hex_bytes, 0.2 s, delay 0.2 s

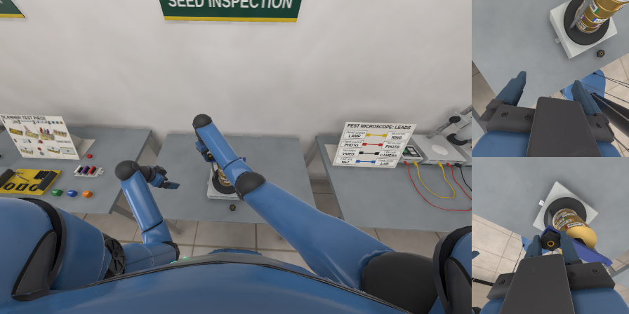R -132 653 475, 0 100 0, 78 0 63, 39. L -321 684 357, 28 91 31, 75 -1 -66, 94. Base. Camera 1719, 0 81 59, 100 0 0

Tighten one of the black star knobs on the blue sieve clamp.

8067F8801800800B51FFF800800800800800800000800800800
